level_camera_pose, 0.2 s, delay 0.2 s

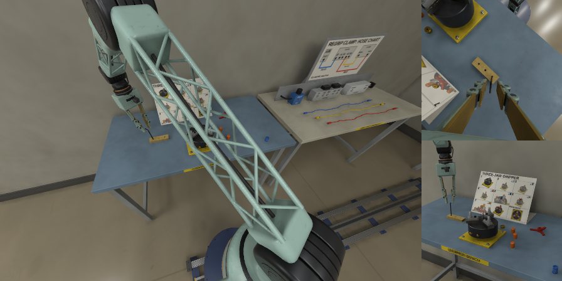R -428 622 680, 15 99 -7, -62 4 -78, 32. Camera 745, 0 74 67, 100 0 0
R393655420515599493438504422032

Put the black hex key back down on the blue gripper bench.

R390653416525596511420527447032
